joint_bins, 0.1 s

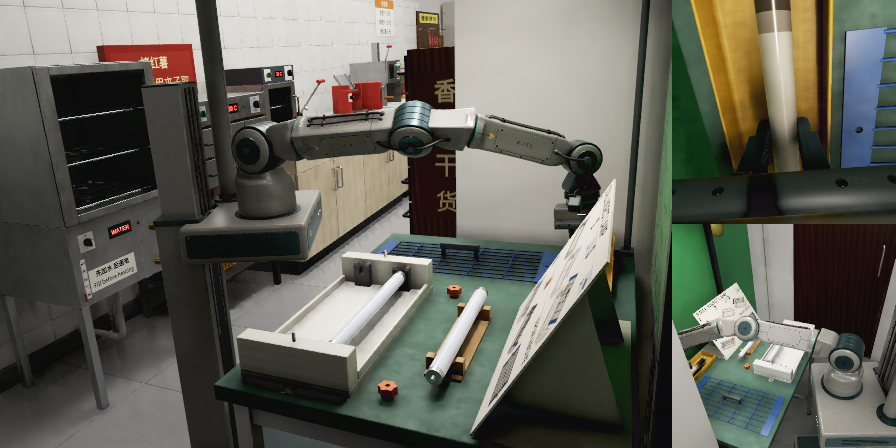R joints 21 80 38 35 -41 68 -68, 782 -145 25, 7 -3 -100, -93 36 -8, 25. Torso joints 571. Base. Camera 360 -1363 485, -9 96 -28, 99 8 -7

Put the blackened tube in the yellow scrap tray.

128 129 128 126 128 128 127 44 128 128 128 128
